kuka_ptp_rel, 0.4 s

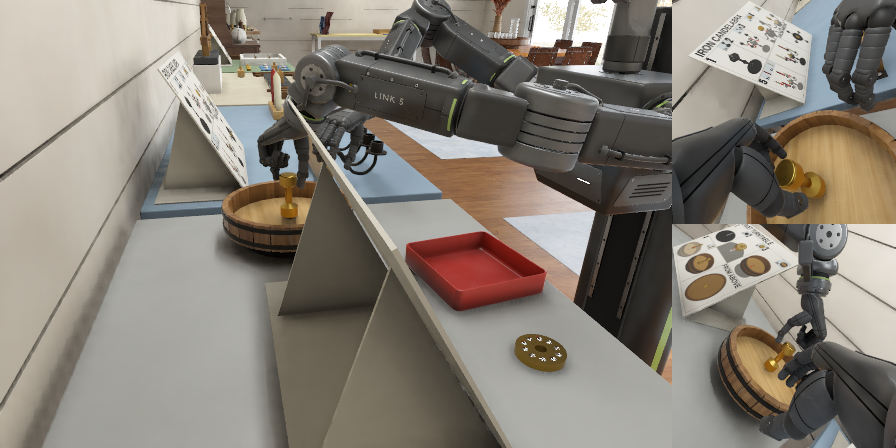R joints -46 138 44 116 60 -18 63, 549 -89 107, 27 21 -94, 74 58 34, 44, tips 13 11 105, 18 67 106, 4 67 105, -11 68 102, -23 70 92. L joints 98 13 -87 54 103 -62 -15, 656 -7 111, 0 0 -100, -58 82 0, 29, tips 12 -11 104, 12 -68 106, 5 -36 62, -8 -34 56, -18 -33 50. Torso joints 536. Base. Camera 758 753 366, -22 -89 -41, -97 23 1

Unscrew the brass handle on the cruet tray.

R: GRIP(43.9)
L: PTP_REL {A1 0.01, A2 0.09, A3 0.01, A4 0.18, A5 -0.03, A6 0.00, A7 0.10}
L: GRIP(20.9)
L: SET_thumb({thumb_x -0.1, thumb_y -4.2, thumb_z 0.0})
L: SET_index({index_x 0.0, index_y 6.2, index_z 0.0})
